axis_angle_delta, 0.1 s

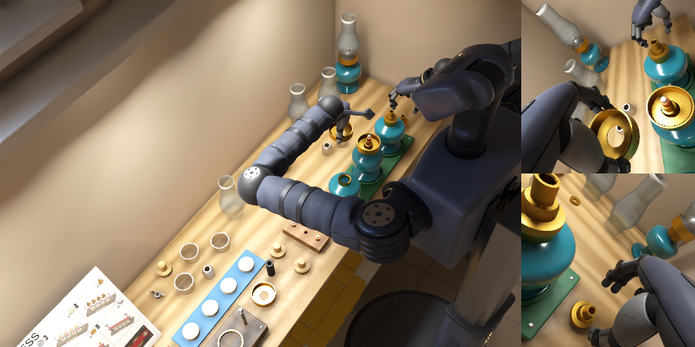R 469 -424 90, 0 0 -100, 95 32 0, 56, tips 15 11 124, 24 82 125, 6 82 125, -10 40 66, -21 39 59. L 476 -110 241, -1 0 -100, -54 84 0, 65, tips 15 -5 124, 24 -85 125, 7 -86 125, -10 -43 56, -22 -41 51. Base. Camera -246 708 1479, 50 -34 -79, -68 -73 -11

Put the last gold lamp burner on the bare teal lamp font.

right position: -0.1 0.0 0.0; rotation: -0.70 0.38 -0.61 0.1; gripper: 5.6; thumb: -0.1 0.0 0.0; index: 0.0 0.0 0.0; middle: 0.0 0.0 -0.1; little: -0.1 0.0 0.0
left position: -0.9 -5.2 0.6; rotation: -0.23 -0.26 -0.94 0.8; gripper: 5.0; thumb: 0.1 -1.3 0.0; index: -0.1 0.6 0.0; middle: 0.0 0.6 -0.1; ring: 0.0 0.0 0.0; little: 0.0 0.0 0.0
base: 0.0 0.0 0.0
